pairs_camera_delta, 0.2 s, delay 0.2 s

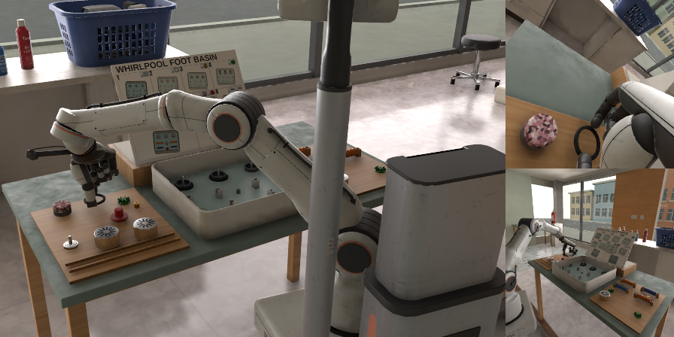R -427 83 1560, 12 89 44, -17 -41 89, 29, tips 23 32 158, 23 101 158, 9 62 94, -14 58 84, -30 58 76. Base. Camera 754, 2 -91 -42

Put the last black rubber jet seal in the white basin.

position x=+0 y=-17 z=-8 rotation rx=+0.0 ry=+0.0 rz=+0.0 grip=-14 thumb thumb_x=+0 thumb_y=+3 thumb_z=-1 index index_x=+1 index_y=-3 index_z=-1 middle middle_x=+0 middle_y=+1 middle_z=-2 ring ring_x=-1 ring_y=+2 ring_z=-2 little little_x=+1 little_y=+0 little_z=-1
